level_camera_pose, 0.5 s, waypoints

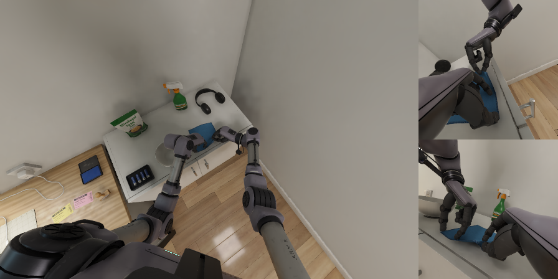R 31 781 311, -64 77 2, -59 -51 62, 0, tips 15 40 123, 21 53 124, 5 45 63, -12 43 56, -28 41 51. L -55 793 254, 7 99 -12, -77 -2 -64, 23, tips 15 -20 124, 23 -72 126, 5 -44 74, -11 -40 66, -27 -38 60. Base. Camera 870, 0 93 36, 100 0 0
R508695328436577502441449562000t500500500i500500500m500500500r500500500l500500500 L486698313507599488423498436023t500500500i500500500m500500500r500500500l500500500 B500500500

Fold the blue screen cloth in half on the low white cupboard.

R508695328436577502441449562001t501505498i500495498 L486699314507599488423498436022t499499500m500500501
